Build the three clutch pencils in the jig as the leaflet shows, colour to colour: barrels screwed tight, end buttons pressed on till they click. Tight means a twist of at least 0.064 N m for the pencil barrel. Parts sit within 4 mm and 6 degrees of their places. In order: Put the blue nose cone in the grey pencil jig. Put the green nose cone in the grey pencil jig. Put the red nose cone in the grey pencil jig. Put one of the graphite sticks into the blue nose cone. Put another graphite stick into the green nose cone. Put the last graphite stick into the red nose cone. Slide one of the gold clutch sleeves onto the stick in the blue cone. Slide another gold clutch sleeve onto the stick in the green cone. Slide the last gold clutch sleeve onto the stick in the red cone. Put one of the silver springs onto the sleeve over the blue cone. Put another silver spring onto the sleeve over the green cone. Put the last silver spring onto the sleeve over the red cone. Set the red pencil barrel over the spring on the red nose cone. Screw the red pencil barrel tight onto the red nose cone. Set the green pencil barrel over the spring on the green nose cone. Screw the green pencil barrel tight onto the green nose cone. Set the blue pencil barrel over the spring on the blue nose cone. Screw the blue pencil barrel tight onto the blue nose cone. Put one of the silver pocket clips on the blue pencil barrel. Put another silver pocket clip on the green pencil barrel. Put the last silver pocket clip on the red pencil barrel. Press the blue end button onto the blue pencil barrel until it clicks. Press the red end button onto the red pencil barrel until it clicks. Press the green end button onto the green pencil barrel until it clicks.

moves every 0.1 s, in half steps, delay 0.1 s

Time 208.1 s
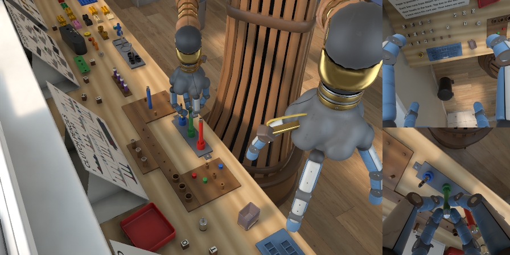C546 R500722487501600501543501410020t500480678i519499679m500520679r480500679e499644591 L555634351500600499411500546195t500610679i610500679m500390679r390500679e585593447

R501500502500406500500
R501500502500406500500
R501498502500408500500
R501498502498408501500e492500497
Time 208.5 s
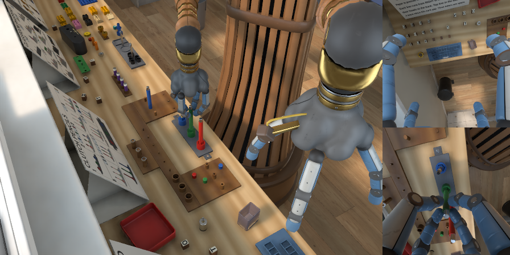C546 R500722487500600501592500461020t500480678i519499679m500520679r480500679e498644591 L555634351500600499411500546195t500610679i610500679m500390679r390500679e585593447

R499498503498406501500
R499498503500406500500
R499498503500404500500
R501500502500404500500e489498493
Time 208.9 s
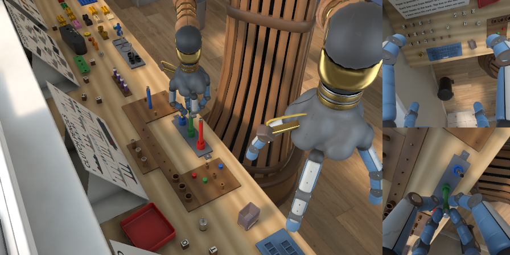C546 R499722487499600501595500532020t500480678i519499679m500520679r480500679e495644591 L555634351500600499411500546195t500610679i610500679m500390679r390500679e585594447

R501500504500402500500
R500498504499402498500
R499498503499410498500t500503500i496501500m500496500r504500500
R501498502498430501500t500504500i495501500m500495500r505500500
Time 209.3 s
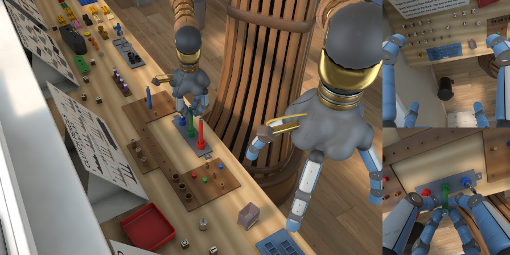C546 R498722487499600501541500591019t500481679i519500679m500519679r481500679e491643590 L555634351500600499411500546195t500610679i610500679m500390679r390500679e585593447

R501498502498452501500t500504500i494500500m500495500r505500500
R499498503500478500500t500504501i494500500m500494500r506500500
R499498503500494500500t500501500i498500499m500498499r503500499
Rt500504497i492500495m500493496r508500495
